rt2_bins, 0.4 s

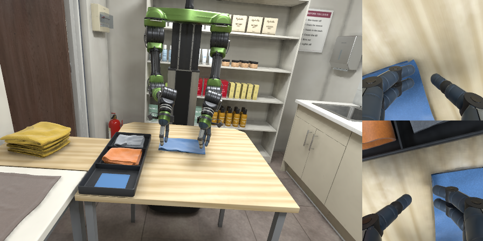R 665 -101 66, 10 -1 -99, -99 11 -10, 32, tips 0 -26 146, 12 23 147, -12 24 147. L 679 99 68, 10 -1 -100, 88 -47 9, 24, tips 0 21 146, 12 -20 147, -12 -20 147. Base. Camera 1642 -55 534, -94 4 -34, 1 100 8

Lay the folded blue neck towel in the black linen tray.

0 119 139 137 130 136 92 141 128 125 128 128 131 128 128 131 128 122 153 158 129 143 111 206 128 128 128 128 128 128 128 128 128 128 128 128
